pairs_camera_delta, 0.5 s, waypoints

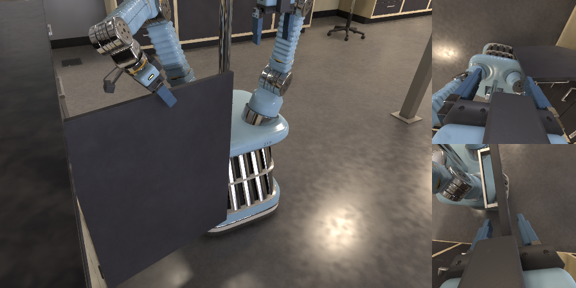R -144 -133 876, 41 49 77, 62 46 -63, 57. L 164 -314 920, -1 81 58, -90 24 -36, 94. Camera 1203, 1 -82 -58

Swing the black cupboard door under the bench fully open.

R: position x=+1 y=-19 z=-16 rotation rx=+0.0 ry=+0.1 rz=+0.1 grip=+28 | L: position x=+0 y=+0 z=+0 rotation rx=-0.1 ry=+0.0 rz=+0.0
